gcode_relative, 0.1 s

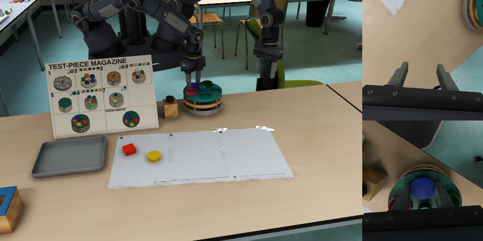R 259 216 102, 0 -1 -100, -53 85 0, 48. L 395 491 177, 0 0 -100, -86 -51 0, 58. Base. Camera 1516 -111 722, -83 17 -53, 22 97 -3

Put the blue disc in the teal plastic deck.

T1 G91 G1 X0.0 Y0.0 Z0.0 A0.0 B0.0 C0.0 S63.0
